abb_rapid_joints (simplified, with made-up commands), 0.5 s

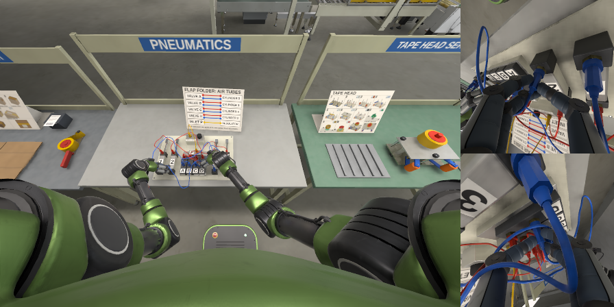R joints -36 12 72 -11 -41 -96, 528 176 85, 8 70 -71, -90 36 26, 2, tips 0 -8 144, 12 14 146, -12 9 146. L joints 36 1 90 19 -59 -152, 493 385 82, 28 -52 -80, 58 76 -29, 0, tips 0 7 143, 12 -15 147, -12 -1 144. Torso joints 798. Base. Head 0 60. Camera 95 0 938, 50 0 -86, 0 -100 0
T_ROB_R: MoveAbsJ [-35.8,12.3,72.1,-10.9,-40.7,-95.8], v10, fine, tool0;
T_ROB_R: g_MoveTo 2.4;
T_ROB_R: Set_thumb [0.0,-7.9,143.6];
T_ROB_R: Set_index [11.5,13.8,146.2];
T_ROB_R: Set_middle [-11.5,9.3,146.0];
T_ROB_L: MoveAbsJ [36.3,0.5,90.1,18.8,-58.7,-152.4], v10, fine, tool0;
T_ROB_L: g_MoveTo 0.0;
T_ROB_L: Set_thumb [0.0,7.3,142.8];
T_ROB_L: Set_index [11.5,-14.6,146.9];
T_ROB_L: Set_middle [-11.5,-1.3,143.7];
Set_torso [798.2];
Set_base [0.0,0.0,0.0];
Set_head [0.1,59.9];

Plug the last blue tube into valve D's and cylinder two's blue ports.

T_ROB_R: MoveAbsJ [-35.9,12.7,70.8,-11.3,-40.2,-95.5], v20, fine, tool0;
T_ROB_R: g_MoveTo 0.0;
T_ROB_R: Set_thumb [0.0,-7.2,142.3];
T_ROB_R: Set_index [11.5,9.5,144.2];
T_ROB_R: Set_middle [-11.5,8.0,144.2];
T_ROB_L: MoveAbsJ [36.1,0.7,89.2,18.6,-58.2,-152.4], v20, fine, tool0;
T_ROB_L: Set_thumb [0.0,7.6,142.4];
T_ROB_L: Set_index [11.5,-8.3,143.9];
T_ROB_L: Set_middle [-11.5,-6.7,144.7];
Set_torso [796.7];
Set_base [-0.1,0.0,0.0];
